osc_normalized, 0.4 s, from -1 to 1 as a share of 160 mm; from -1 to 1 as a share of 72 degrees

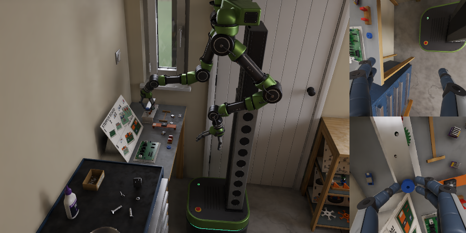R 566 -217 924, -4 1 -100, -97 23 4, 31, tips 0 -25 145, 12 23 146, -12 23 146. L 114 201 927, 38 -11 -92, -92 9 -39, 126, tips 0 75 145, 12 -74 147, -12 -74 147. Base. Camera 201 1791 2083, 7 -85 -52, -100 -8 0

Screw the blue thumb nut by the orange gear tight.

[-0.004, -0.004, -0.002, 0.001, 0.001, -0.359, 0.68, 0.000, 0.034, 0.000, 0.000, -0.032, 0.000, 0.000, -0.030, 0.000, 0.000, 0.000, 0.000, 0.000, 0.000, 0.000, -1.00, 0.000, 0.000, 0.000, 0.000, 0.000, 0.000, 0.000, 0.000, 0.000, 0.000, 0.000, 0.000]
